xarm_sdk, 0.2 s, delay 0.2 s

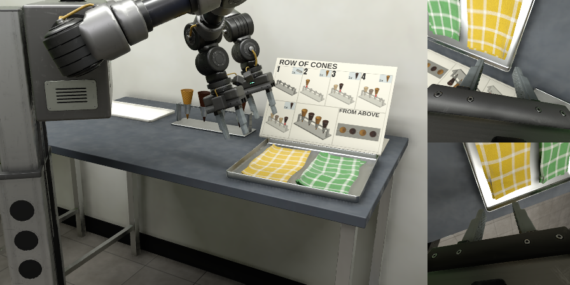R 469 -78 975, 29 -22 -93, 74 -57 36, 50. L 614 113 975, 29 -22 -93, -74 56 -36, 54. Base. Camera 168 -1296 1369, 18 93 -32, 98 -19 0
right.set_servo_cartesian([468.8, -77.9, 975.2, 159.0, -0.1, 52.6])
right.set_gripper_position(384)
left.set_servo_cartesian([613.8, 112.6, 975.0, -158.8, 0.0, -127.3])
left.set_gripper_position(418)
base.move(0.0, 0.0, 0.0)

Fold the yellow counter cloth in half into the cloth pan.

right.set_servo_cartesian([437.3, -93.6, 1044.0, 177.6, 0.1, 52.6])
right.set_gripper_position(698)
left.set_servo_cartesian([583.0, 97.0, 1043.9, -177.7, 0.1, -127.4])
left.set_gripper_position(699)
base.move(-0.4, 0.0, 0.0)
